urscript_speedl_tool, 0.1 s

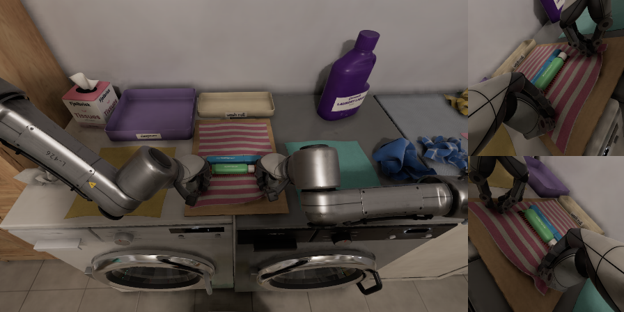R 88 529 343, 0 100 -1, -43 1 90, 0, tips 19 51 131, 24 60 135, 6 54 132, -11 55 131. L -93 530 340, 1 100 1, -44 1 -90, 5, tips 17 -40 134, 25 -61 135, 7 -62 135, -11 -62 132. Base. Head 0 49. Camera 552, 0 75 66, 100 0 0

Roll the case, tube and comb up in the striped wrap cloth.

speedl(in_tool([0.000, 0.000, 0.000, 0.00, 0.00, 0.00]), a=5) # right
rq_move(255) # right
set_thumb([0.000, 0.000, 0.000]) # right
set_index([0.000, 0.000, 0.000]) # right
set_middle([0.000, 0.000, 0.000]) # right
set_ring([0.000, 0.000, 0.000]) # right
speedl(in_tool([0.002, 0.001, -0.016, 0.00, 0.00, 0.00]), a=5) # left
rq_move(225) # left
set_thumb([-0.010, 0.035, 0.009]) # left
set_index([-0.003, -0.037, 0.001]) # left
set_middle([0.000, -0.028, -0.001]) # left
set_ring([0.000, -0.029, -0.010]) # left
set_base([0.000, 0.000, 0.00])
set_head([0.00, 0.00])
